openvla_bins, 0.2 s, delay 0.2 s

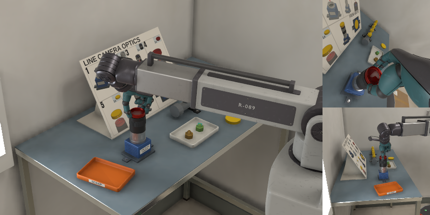R -78 12 1771, -1 86 51, 78 -32 54, 45, tips 14 16 122, 23 76 123, 6 76 124, -8 29 64, -17 31 56. Camera 1079, 1 -86 -51

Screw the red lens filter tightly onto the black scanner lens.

128 128 128 127 139 133 81 128 128 128 128 128 128 128 128 128 128 128 128 128 128 128
